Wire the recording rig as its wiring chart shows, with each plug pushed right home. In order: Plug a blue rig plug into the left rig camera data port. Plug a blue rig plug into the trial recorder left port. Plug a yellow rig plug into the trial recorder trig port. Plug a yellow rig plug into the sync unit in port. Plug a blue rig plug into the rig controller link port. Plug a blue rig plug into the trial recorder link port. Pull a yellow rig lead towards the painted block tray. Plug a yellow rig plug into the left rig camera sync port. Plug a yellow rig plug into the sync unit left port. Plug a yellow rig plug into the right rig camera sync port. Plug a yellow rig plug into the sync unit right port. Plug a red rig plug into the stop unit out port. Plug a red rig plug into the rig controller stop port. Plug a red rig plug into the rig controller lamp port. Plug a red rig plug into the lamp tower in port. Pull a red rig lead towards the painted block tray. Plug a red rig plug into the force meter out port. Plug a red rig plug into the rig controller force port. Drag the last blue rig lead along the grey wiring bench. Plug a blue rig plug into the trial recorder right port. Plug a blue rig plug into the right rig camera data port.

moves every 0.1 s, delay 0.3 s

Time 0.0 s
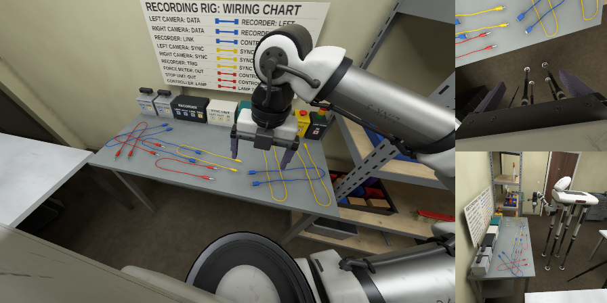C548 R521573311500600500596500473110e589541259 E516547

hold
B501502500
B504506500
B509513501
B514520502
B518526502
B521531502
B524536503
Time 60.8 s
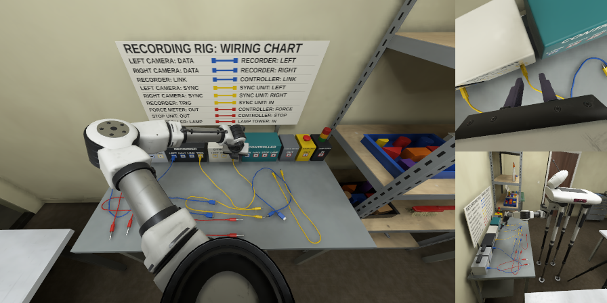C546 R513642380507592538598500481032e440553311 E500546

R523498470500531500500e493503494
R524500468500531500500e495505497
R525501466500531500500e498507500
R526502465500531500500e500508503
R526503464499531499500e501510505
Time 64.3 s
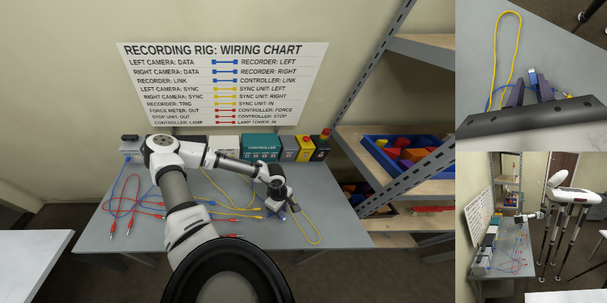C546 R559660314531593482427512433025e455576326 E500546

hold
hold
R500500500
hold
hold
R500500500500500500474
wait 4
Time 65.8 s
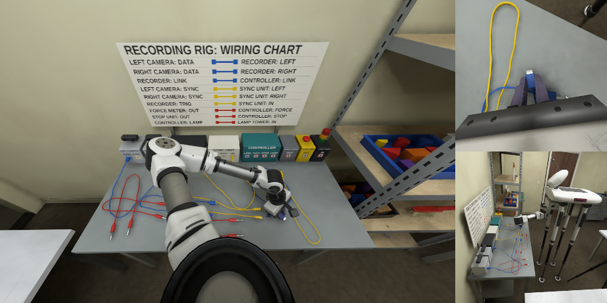C546 R560664315533593485427515433016e455579326 E500546

R493472517498481500500
R491477522498474500500
R490482525498470500500e487487489
R489485527498469500500e489487490
R488487528498468500500e488491490
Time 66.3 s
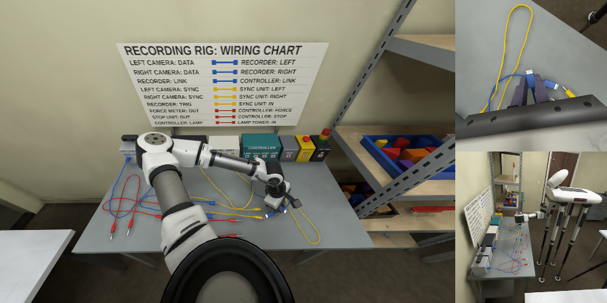C546 R558654319534593489438514423016e451572323 E500546

R487490530498468499500e488495490
R486492531498469499500e491496492
R485493533498469499500e491497493
R484495533498468498500e494499494
R483497534499468498500
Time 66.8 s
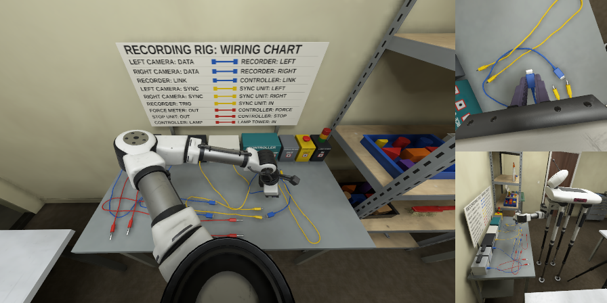C546 R552645333536593505488510401016e445566318 E500546

R482498534499469498500
R482500533499469498500
R482502531499468498500e500504500
R483503530499468498500e502504502
R483504529500468498500e502506503
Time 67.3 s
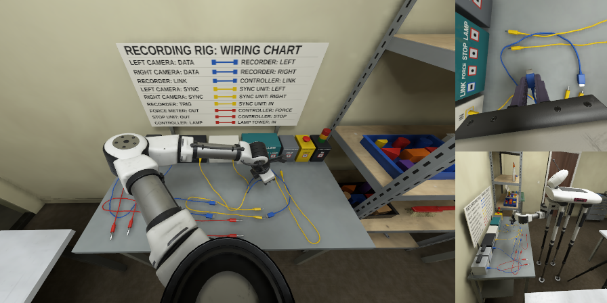C546 R544644350531593521542507410016e441567315 E500546

R484505527500468498500e505509505
R485507525500469498500e506510506
R487508523501469498500e509511508
R488507521501471498500e509511508
R489508518501475498500e508511507
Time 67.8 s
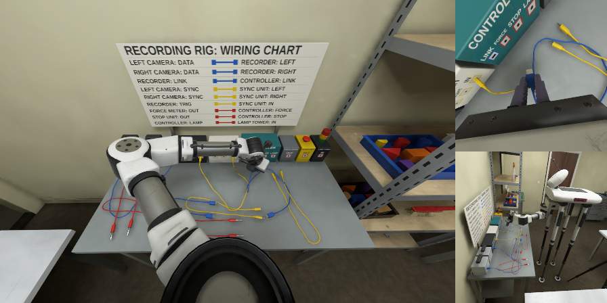C546 R535645365518592534585503447016e442570316 E500546

R491510518501480498500e508510507
R493511519501485499500
R496510518500490500500
R497508515
R498505510500499500500
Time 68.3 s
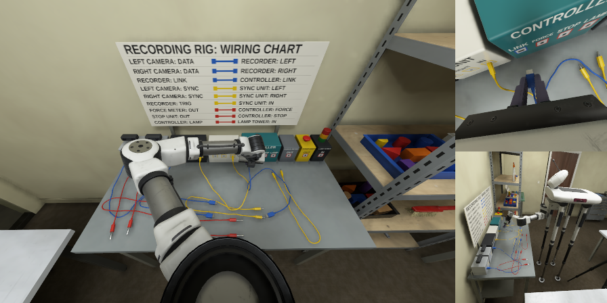C546 R529649376503591541600500491016e446575319 E500546

hold
hold
hold
hold
hold
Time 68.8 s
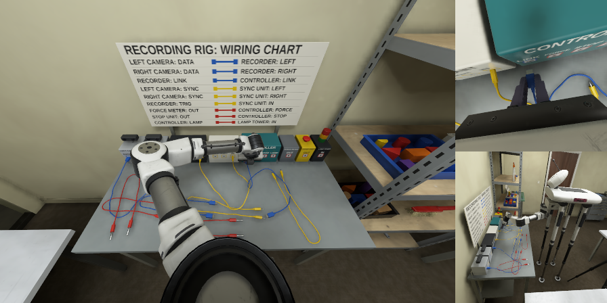C546 R528653383500591541600500500016e448578321 E500546

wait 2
R502500502
R503500505499499500500
R503500506
R502500507499499500500
R502500506499500500500
R501500505
R500500504
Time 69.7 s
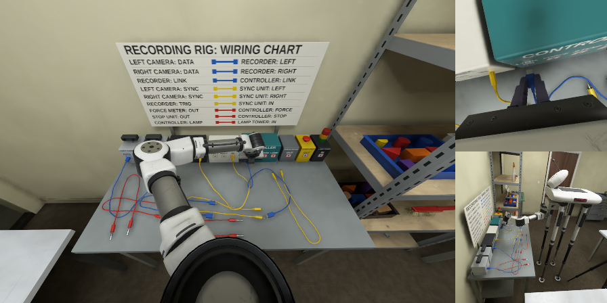C546 R529653384500592540600500501016e450579322 E500546

R500500505
R500500506
R500501506
R500501507
R500501509e503497502
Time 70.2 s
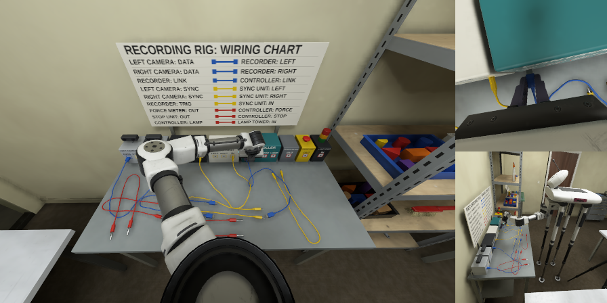C546 R529653387500592539600500501016e451579323 E500546

R500501511
R500501511
R500501509
R500501507
R500501504
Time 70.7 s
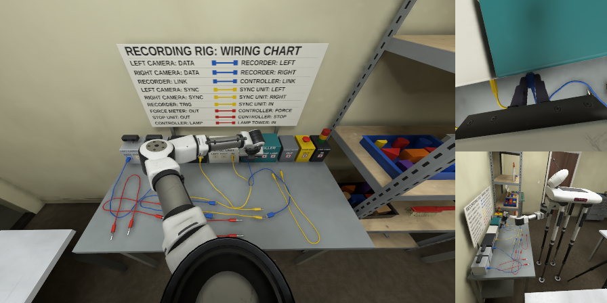C546 R529654389499593538600500501016e452579324 E500546

R500501502
R500501501
hold
hold
R500501501500500500517
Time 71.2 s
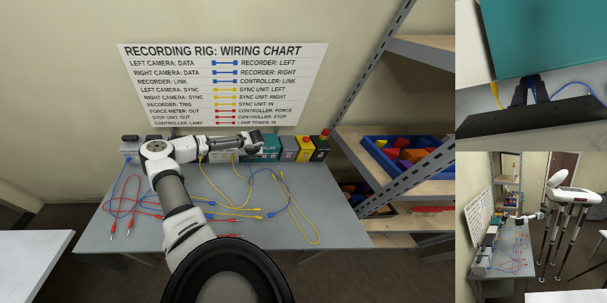C546 R529654389499592539600500501016e452579324 E500546

hold
hold
hold
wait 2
R501493497500501500500
R502482492500503500500
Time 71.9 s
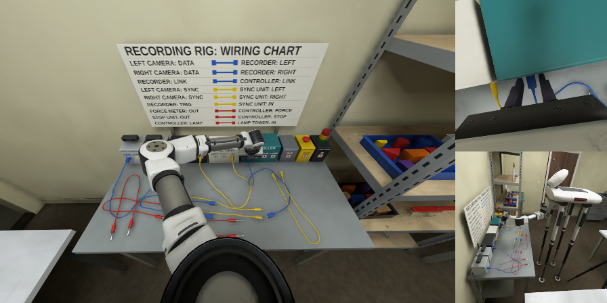C546 R529654389499592539600500501033e452580324 E500546

R503475487500510500500
R504477483500520500500
R506483482500529500500e482487486
R507489482500533500500e483488486
R507493482500535500500e485494487
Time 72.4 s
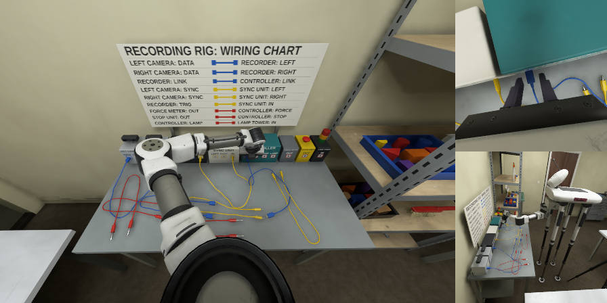C546 R530648386502592539600500495033e450577323 E500546

R507494483500536500500e486498488
R507496483500536500500e489501490
R507497482500536500500e490503491
R507498481500536500500e492506493
R507498480500536500500
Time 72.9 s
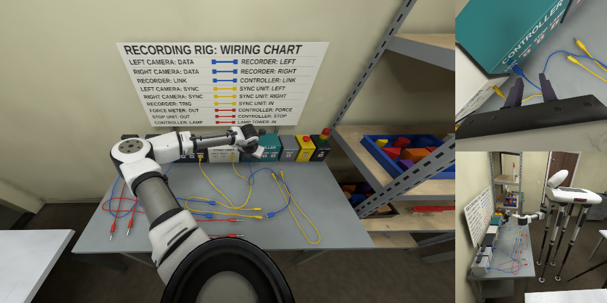C546 R533641377522592532581500442033e442572316 E500546

R507499479500536500500
R507500478500536500500
R506499477500536500500e502508502
R507500476500536500500e504508504
R507500476500536500500e506508506
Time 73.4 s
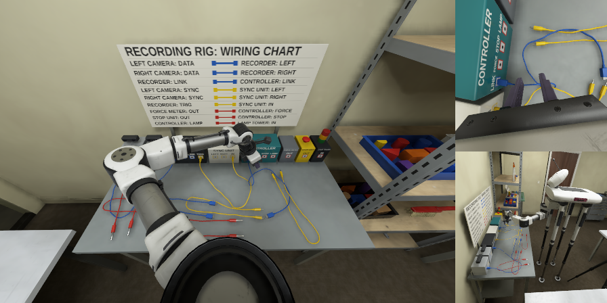C546 R537641367537592513531500405033e438576313 E500546

R507501476500536500500e510507509
R506502476499535500500e510506509
R505502476499535500500e513504511
R505503476500536500500
R505503477500536500500
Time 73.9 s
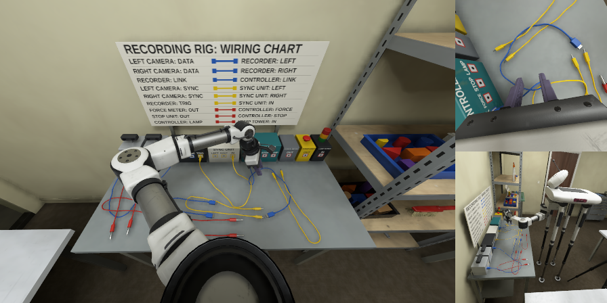C546 R540639355538592488468501405033e441578315 E500546

R505502477500536500500e519503514
R505503477500535500500e520501514
R505504477500535500500e521500514
R504505478500536500500e522501514
R504505479500536501500e523500514
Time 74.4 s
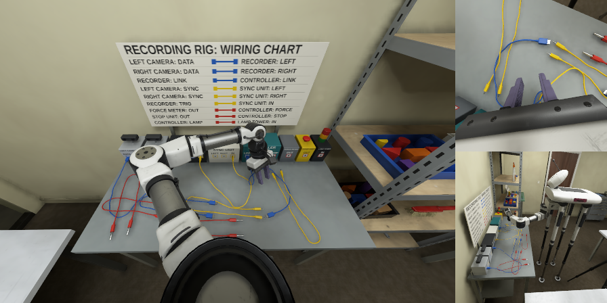C546 R543641343523592467418501443033e448582321 E500546

R504504480500535501500e522498513
R504504482500535500500e522498512
R503505483500535500500e522500511
R503505484500536500500e524499511
R503506484500536501500e523499510
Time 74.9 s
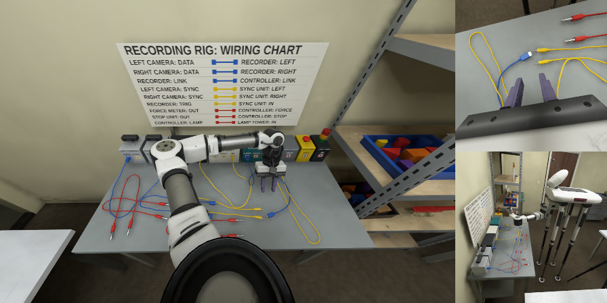C546 R545643332499592460400500502033e459582328 E500546

R503506486500535501500e523499509
R503506487500535500500e522498508
R503508487500533500500e522490508
R503508488500530500500e523480508
R503509489500526501500e522484507
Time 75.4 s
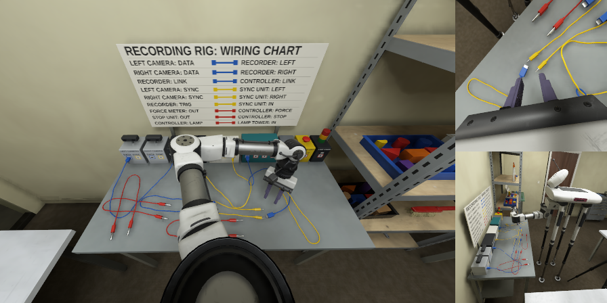C546 R546647324475592468421500561033e471582333 E500546

R503510490500521500500
R503512492500515500500
R502513494
R501511496500502500500
hold
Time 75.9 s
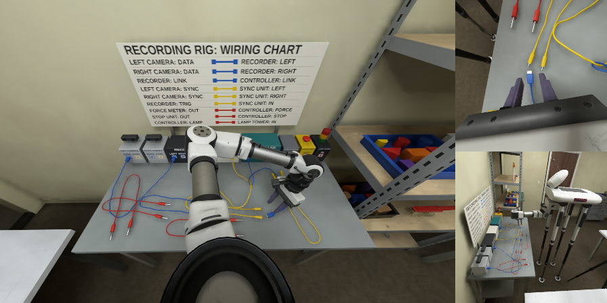C546 R547650318463591484461500592033e482576337 E500546

hold
hold
hold
hold
R501509501500501500500
R501517501
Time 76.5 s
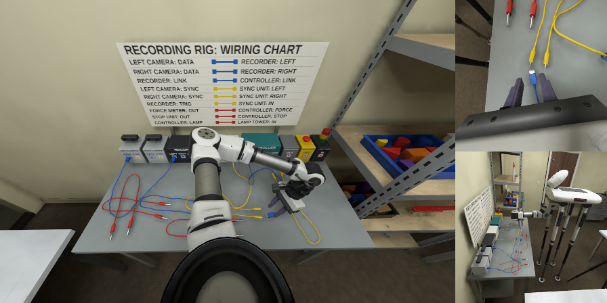C546 R548654316462591486467500594033e484578337 E500546

R501521501500502500500
R501519501e504508500
R500516500e504506500
R500512500e501505500
R500507500e500504500
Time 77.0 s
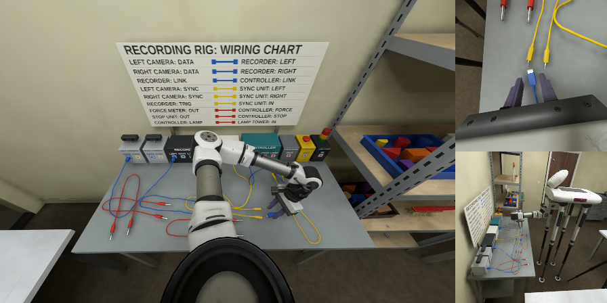C546 R548661316461591487469500595033e485582337 E500546

hold
hold
hold
hold
R500500500500500500467
hold
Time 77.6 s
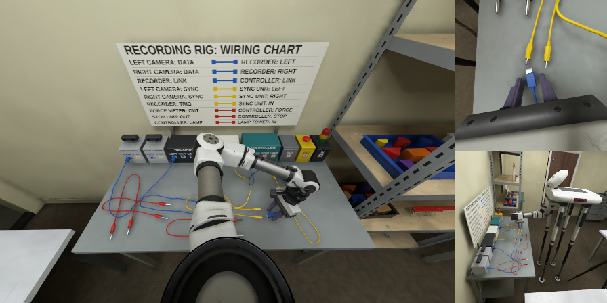C546 R548665316462591487469500595033e486584337 E500546

hold
hold
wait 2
R498494501
R496484502500499500500
R491475505500493500500
